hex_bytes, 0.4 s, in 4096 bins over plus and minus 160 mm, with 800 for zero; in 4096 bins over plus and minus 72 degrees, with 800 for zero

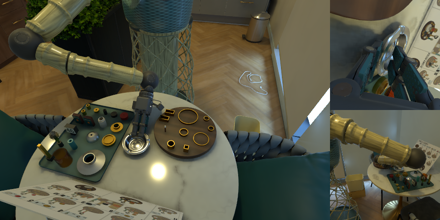R -127 654 495, -19 58 -80, -13 -82 -56, 23. Camera 1431, -2 72 69, 100 3 0

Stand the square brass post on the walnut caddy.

803838604800800800C88
